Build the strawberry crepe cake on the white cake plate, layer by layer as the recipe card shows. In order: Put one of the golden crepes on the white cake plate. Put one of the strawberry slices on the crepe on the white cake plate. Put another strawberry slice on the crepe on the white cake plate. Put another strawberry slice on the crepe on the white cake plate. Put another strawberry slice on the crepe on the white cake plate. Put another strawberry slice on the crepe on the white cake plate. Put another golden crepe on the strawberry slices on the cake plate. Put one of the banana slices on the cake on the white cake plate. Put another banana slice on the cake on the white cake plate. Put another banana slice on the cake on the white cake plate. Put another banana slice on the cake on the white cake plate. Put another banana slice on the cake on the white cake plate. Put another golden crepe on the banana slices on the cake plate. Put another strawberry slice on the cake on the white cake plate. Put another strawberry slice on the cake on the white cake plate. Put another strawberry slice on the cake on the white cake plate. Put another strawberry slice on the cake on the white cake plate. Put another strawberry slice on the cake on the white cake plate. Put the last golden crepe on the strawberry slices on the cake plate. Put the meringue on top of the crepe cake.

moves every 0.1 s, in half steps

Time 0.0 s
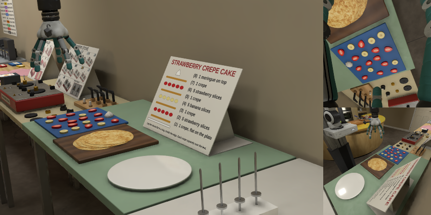C515 R403560646500600500434500575158t500410647i585472647m553573647r447573647l415472647e357442574

R499498496
Ri502499499l498499499
R500498498i510497495l490497495
R500498498i519494489l481494489
Ri518494489l482494489
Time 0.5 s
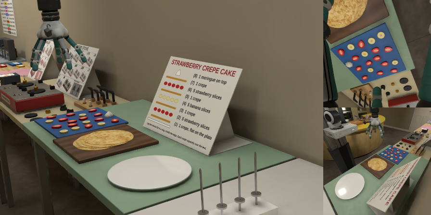C515 R403560646500600500434500575158t500410647i594469642m553573647r447573647l406469642e357442574

Ri516495489l484495489
Ri512496491l488496491
hold
hold
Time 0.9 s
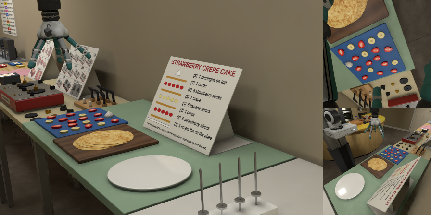C515 R403560646500600500434500575158t500410647i612463630m553573647r447573647l388463630e357442574

hold
B504502500
B514508500
B526514500
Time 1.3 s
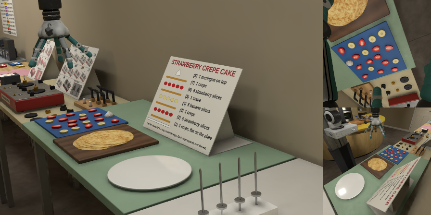C515 R404560649500600500434500575158t500410647i613463629m553573647r447573647l387463629e358442576

B533518500
B534519500
B528516500
B515509500
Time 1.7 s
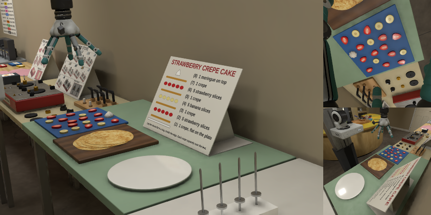C515 R410561665500600499434500575158t500410647i613463629m553573647r447573647l387463629e364442591

hold
hold
hold
hold
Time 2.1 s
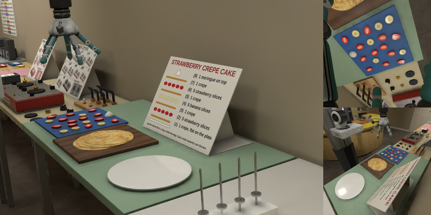C515 R409560664500600500434500575158t500410647i613463629m553573647r447573647l387463629e364442591

hold
hold
hold
hold
